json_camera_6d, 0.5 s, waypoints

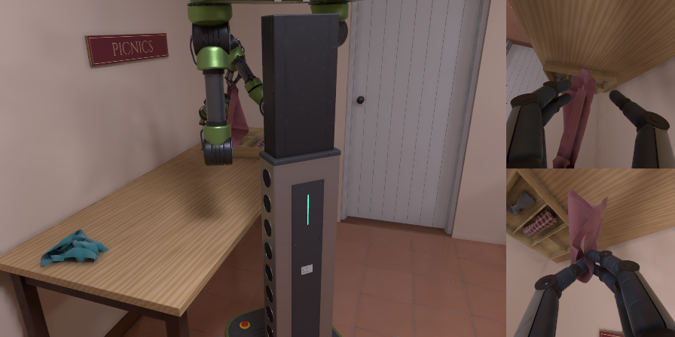R -103 -418 1881, -22 69 69, -73 36 -58, 0, tips 0 -8 144, 12 3 146, -12 2 148. L -176 -195 1789, 15 40 90, -98 -2 18, 54, tips 0 36 145, 12 -35 147, -12 -35 147. Base. Camera 726, -3 -94 -34
{"right": {"position": [-0.103, -0.418, 1.881], "rotation": [0.646, 0.635, -0.424, -0.732, 0.356, -0.581], "gripper": 0.000, "thumb": [0.000, -0.008, 0.144], "index": [0.012, 0.003, 0.146], "middle": [-0.012, 0.002, 0.148]}, "left": {"position": [-0.176, -0.195, 1.789], "rotation": [-0.087, 0.915, -0.393, -0.984, -0.018, 0.176], "gripper": 0.054, "thumb": [0.000, 0.036, 0.145], "index": [0.012, -0.035, 0.147], "middle": [-0.012, -0.035, 0.147]}, "base": [0.000, 0.000, 0.000]}

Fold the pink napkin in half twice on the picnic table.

{"right": {"position": [-0.106, -0.418, 1.881], "rotation": [0.592, 0.673, -0.444, -0.770, 0.309, -0.558], "gripper": 0.000, "thumb": [0.000, 0.009, 0.135], "index": [0.012, -0.012, 0.139], "middle": [-0.012, -0.016, 0.138]}, "left": {"position": [-0.166, -0.197, 1.794], "rotation": [-0.062, 0.920, -0.387, -0.991, -0.009, 0.137], "gripper": 0.055, "thumb": [0.000, 0.037, 0.145], "index": [0.012, -0.035, 0.147], "middle": [-0.012, -0.036, 0.147]}, "base": [0.000, 0.000, 0.000]}
